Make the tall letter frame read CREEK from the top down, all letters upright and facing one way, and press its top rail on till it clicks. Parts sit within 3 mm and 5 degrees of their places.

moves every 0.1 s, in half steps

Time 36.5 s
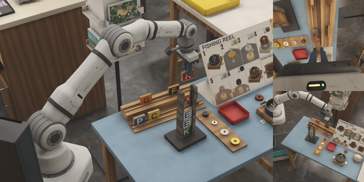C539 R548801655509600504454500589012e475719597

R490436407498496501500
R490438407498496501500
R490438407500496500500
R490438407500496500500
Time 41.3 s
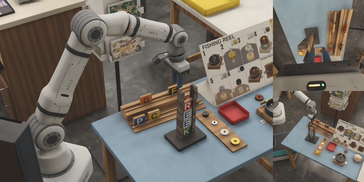C539 R531785614504600503452500588025e456688568

R447586548497506504503
R449590544497504504500
R451590543499504503504
R451590543499504503500
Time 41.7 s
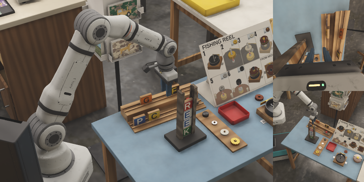C539 R520803623502600501455500590029e457692576

R450586542499504503500
R451580543499504503500
R454572541
R463552532
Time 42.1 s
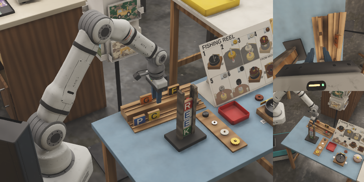C539 R511819632501600500457500590029e460697585

R475534521
R487514510501500502500
hold
hold
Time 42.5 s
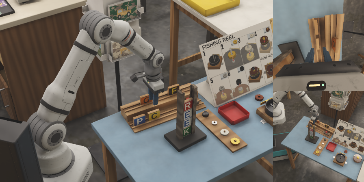C539 R509822634500600500457500590029e460699588

hold
hold
R500520500
R500540500
R499566498
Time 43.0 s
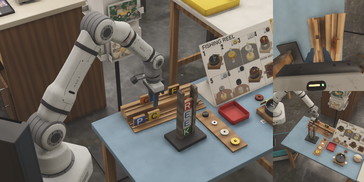C539 R509826634500600501457499590029e461701589

R500574500
R499566498
R500546500499500498500
R499522498
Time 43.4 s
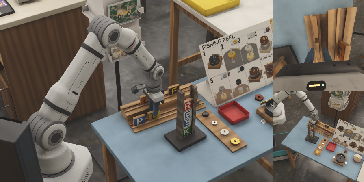C539 R509839634500600500457500590029e466708594

hold
R500500500
R500500500500500500471
hold
hold
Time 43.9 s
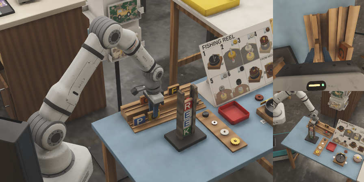C539 R509840634500600500458500591028e466708594

hold
hold
hold
hold
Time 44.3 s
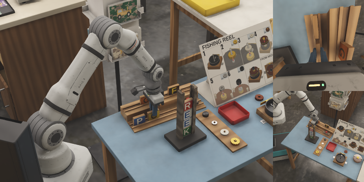C539 R509840634500600500458500591012e466708594

hold
hold
R500480500
R502458499
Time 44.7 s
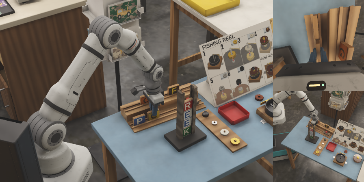C539 R509839634500600500458500591012e466708594

R508430493
R516416484500498500500
R528404476500496500500
R535402469498494501500
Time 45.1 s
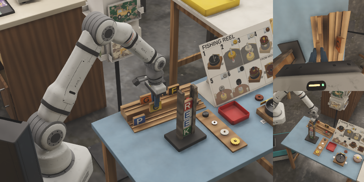C539 R512823631501600500456500590012e461699587

R538402465
R540402464500496500500
R540402464500496500500
R540402464500494500500
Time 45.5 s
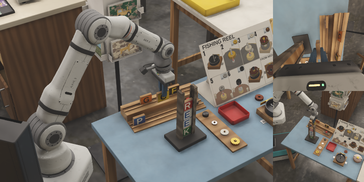C539 R519803624500600500453500588012e458692577

R539404467
R539404467498496501500
R540402464498496501500
R541406463500494500500
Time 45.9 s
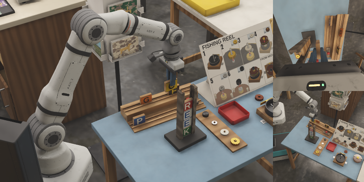C539 R527783617500600500450500587012e455688571

R549422457
R555442451500496500500
R554472454
R543494462
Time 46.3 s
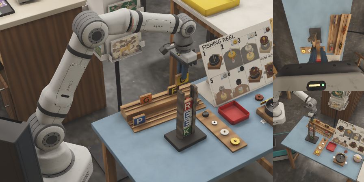C539 R538770608500600500448500585012e458688566

R526506476
R515504485
R506502494
R503502496
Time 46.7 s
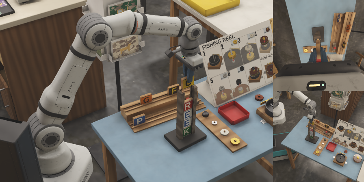C539 R542771604500600500448500585012e460690566

R502502499
hold
hold
hold
R499510498
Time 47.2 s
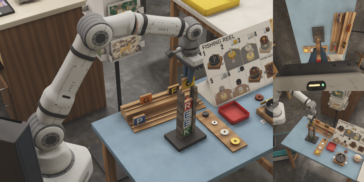C539 R542772604500600500448500585012e460690566

R498522497
R499534498
R502538499
R500540500
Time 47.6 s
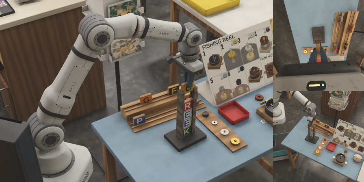C539 R542779603500600500448500585012e462691566

R500540500
R500536500
R499534498
R500528500
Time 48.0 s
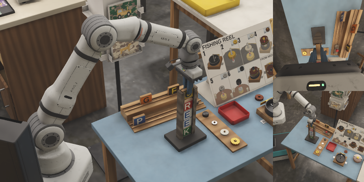C539 R542786603500600500448500585012e464692567

R500524500500500500514
R500514500500500500510
R499506498
hold
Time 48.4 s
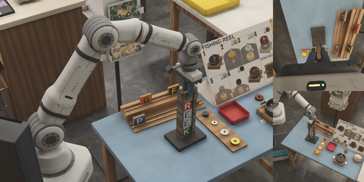C539 R542789603500600500448500585022e465693567

hold
hold
R500480500
R501458502500500500505
R502432515500502500500
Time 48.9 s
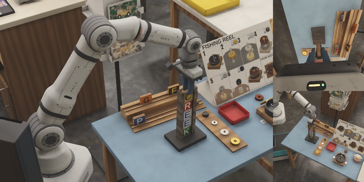C539 R542783603500600500448500585023e464692567

R504426532500504500508
R510456563500506500500
R513500589500506500506
R515538601498508501500
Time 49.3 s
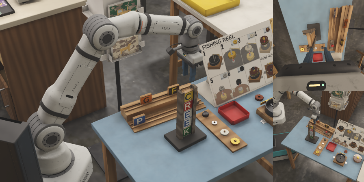C539 R544777617500600500451500587036e465694572

R516554599500508500504
R514566591500506500500
R513572585502504499503
R511582578502504499500
